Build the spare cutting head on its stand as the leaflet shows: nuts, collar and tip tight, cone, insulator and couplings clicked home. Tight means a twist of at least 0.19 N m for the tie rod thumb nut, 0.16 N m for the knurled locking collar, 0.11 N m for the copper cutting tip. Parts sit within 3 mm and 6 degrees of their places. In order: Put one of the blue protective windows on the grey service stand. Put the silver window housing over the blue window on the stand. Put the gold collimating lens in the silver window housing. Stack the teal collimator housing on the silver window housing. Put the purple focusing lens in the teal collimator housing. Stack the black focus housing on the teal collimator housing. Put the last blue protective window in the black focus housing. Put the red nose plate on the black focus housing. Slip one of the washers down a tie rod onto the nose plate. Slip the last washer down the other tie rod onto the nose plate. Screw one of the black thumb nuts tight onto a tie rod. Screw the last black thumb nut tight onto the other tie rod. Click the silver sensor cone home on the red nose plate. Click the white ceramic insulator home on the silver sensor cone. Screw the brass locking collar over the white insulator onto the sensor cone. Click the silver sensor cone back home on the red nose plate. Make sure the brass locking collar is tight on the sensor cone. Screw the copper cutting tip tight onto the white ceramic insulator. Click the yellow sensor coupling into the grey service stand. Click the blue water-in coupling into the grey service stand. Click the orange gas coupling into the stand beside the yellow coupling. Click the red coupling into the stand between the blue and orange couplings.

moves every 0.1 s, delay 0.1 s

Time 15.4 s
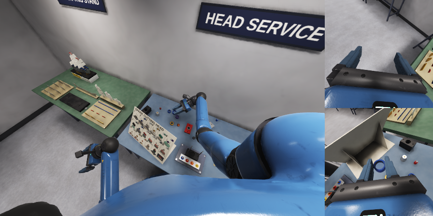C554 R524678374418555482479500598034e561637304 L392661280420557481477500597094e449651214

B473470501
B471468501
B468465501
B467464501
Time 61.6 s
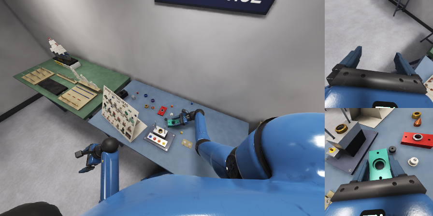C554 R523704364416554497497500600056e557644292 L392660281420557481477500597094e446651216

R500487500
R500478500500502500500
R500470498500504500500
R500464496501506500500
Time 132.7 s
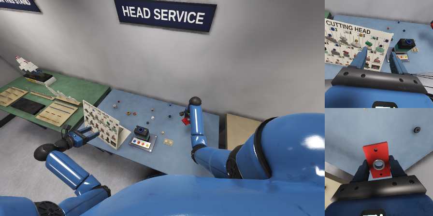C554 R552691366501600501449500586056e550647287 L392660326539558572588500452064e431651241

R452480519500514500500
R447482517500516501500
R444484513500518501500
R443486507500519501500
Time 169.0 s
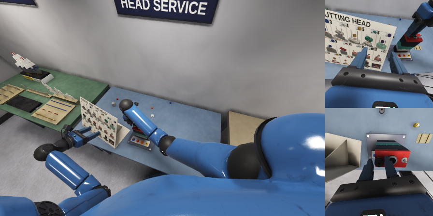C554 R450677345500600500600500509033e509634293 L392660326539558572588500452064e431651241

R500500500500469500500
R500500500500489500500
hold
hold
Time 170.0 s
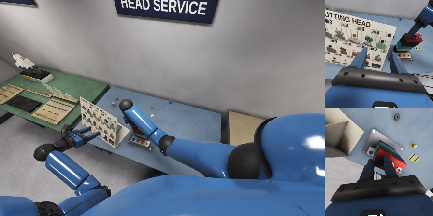C554 R450677345500600500593500537023e509634293 L392660326539558572588500452064e431651241

hold
hold
R500500500500504500500
R500500500500524500500
R500500500500545500500
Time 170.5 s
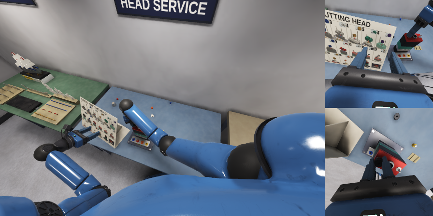C554 R450677345500600500596500529022e509634293 L392660326539558572588500452064e431651241

R500500500500553500500
R500500500500555500500
R500500500500555500500
R500500500500555500500
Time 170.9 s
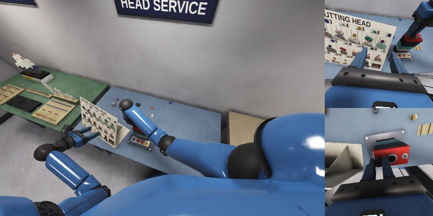C554 R450677345500600500587500451022e509634293 L392660326539558572588500452064e431651241

R500500500500555500500
R500500499500555500500
R500500499500555500500
R500500499500555500500
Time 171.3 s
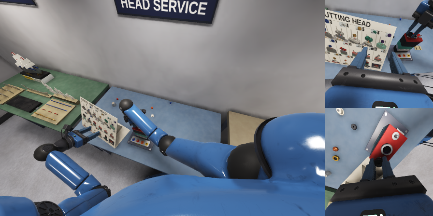C554 R450677345500600500521500402022e509634293 L392660326539558572588500452064e431651241

R500500499500555500500
R500500499500556500500
R500500499500555500500
R500500499500555500500
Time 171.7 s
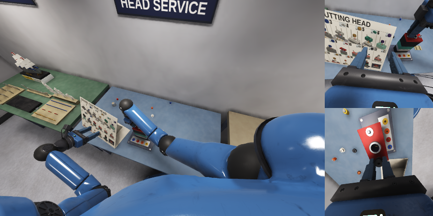C554 R450677345500600500440500420022e508634293 L392660326539558572588500452064e431651241

R500500499500555500500
R500500499500555500500
R500500499500555500500
R500500499500555500500
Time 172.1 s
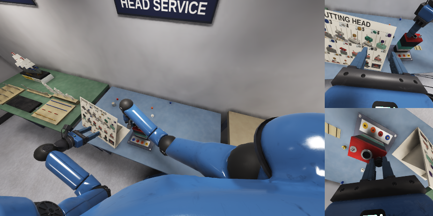C554 R450677345500600500400500492022e509634293 L392660326539558572588500452064e431651241

R500500498500555500500
R500500498500555500500
R500500499500555500500
R500500499500555500500
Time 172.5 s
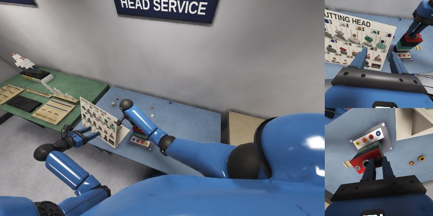C554 R450677345500600500428500569022e509634293 L392660326539558572588500452064e431651241

R499500499500556500500
R499500499500556500500
R499500499500555500500
R499500499500551500500
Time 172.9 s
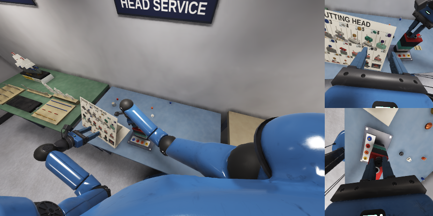C554 R450677345500600500505500600022e509634293 L392660326539558572588500452064e431651241

R499500499500531500500
R499500499500510500500
hold
R499500499500500500500
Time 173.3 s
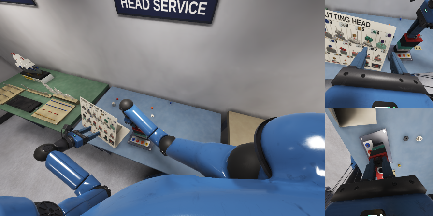C554 R450677345500600500542500591022e509634293 L392660326539558572588500452064e431651241

hold
R499500499500500500511
hold
hold
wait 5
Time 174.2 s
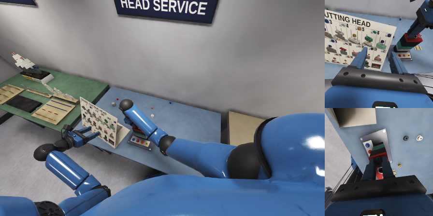C554 R450677345500600500543500590027e509634293 L392660326539558572588500452064e431651241

R500500500500495500500
R501499500500476500500
R501499500500456500500
R500500500500447500500
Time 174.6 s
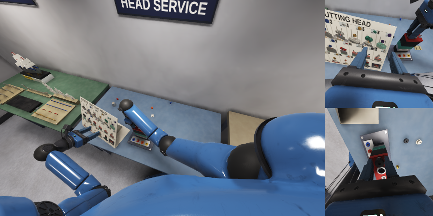C554 R450677345500600500518500598033e509634293 L392660326539558572588500452064e431651241

R500500500500445500500
R500500500500445500500
R500500500500445500500
R500500500500445500500
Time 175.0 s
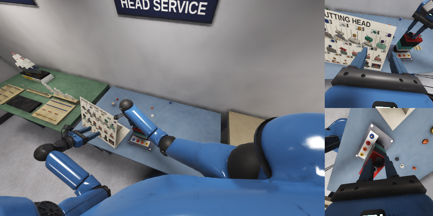C554 R450677345500600500439500579033e509634293 L392660326539558572588500452064e431651241

R500499500500445500500
R501499500500445500500
R501500500500445500500
R500500500500445499500
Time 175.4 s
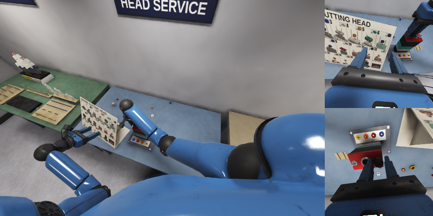C554 R450677345500600500400500496033e509634293 L392660326539558572588500452064e431651241

R500500500500445499500
R500499500500446500500
R500500500500446500500
R500500499500445500500
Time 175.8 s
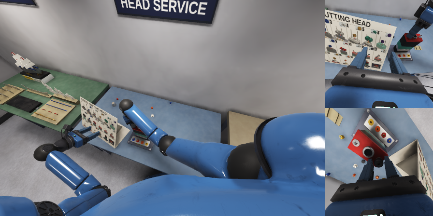C554 R450677345500600500429500430033e509634293 L392660326539558572588500452064e431651241

R500499499500445500500
R500499500500445500500
R500500500500445500500
R500500500500445500500
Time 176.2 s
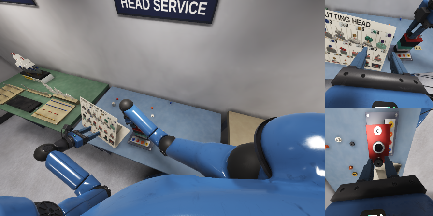C554 R450677345500600500505500400033e509634293 L392660326539558572588500452064e431651241

R500500500500445500500
R500500500500445500500
R501500500500445500500
R501499500500446500500
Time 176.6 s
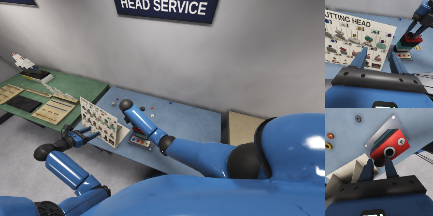C554 R450678345500600500579500438033e509634293 L392660326539558572588500452064e431651241

R500499500500445500500
R500500500500445500500
R500500500500449500467
R500500500500468500500
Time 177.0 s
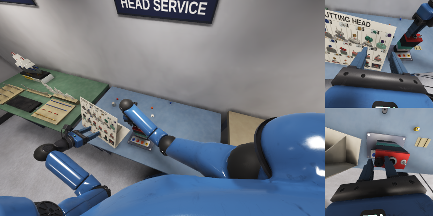C554 R450677345500600500599500517033e509634293 L392660326539558572588500452064e431651241

hold
hold
hold
R500499499
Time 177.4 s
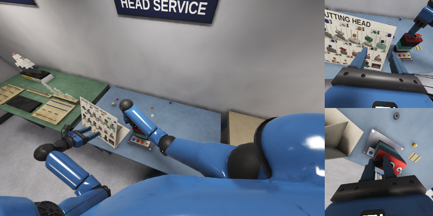C554 R450678345500600500594500534022e509634293 L392660326539558572588500452064e431651241

R500499499500504500500
R500499499500523500500
R500499499500544500500
R500499499500553500500
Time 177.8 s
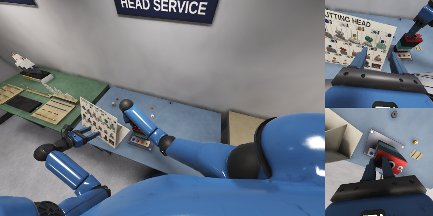C554 R450678345500600500599500510022e509634293 L392660326539558572588500452064e431651241

R500499499500555500500
R500499499500555500500
R500499499500555500500
R500499499500555500500
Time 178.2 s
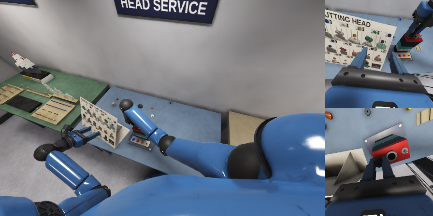C554 R450678345500600500566500425022e509634293 L392660326539558572588500452064e431651241

R500499499500555500500
R500499499500555500500
R500500499500554500500
R500500499500555500500
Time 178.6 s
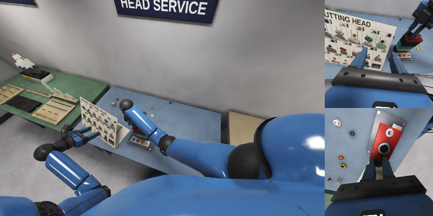C554 R450678345500600500498500400022e509634293 L392660326539558572588500452064e431651241

R500500499500555500500
R500500499500555499500
R500500499500555500500
R500500499500554500500
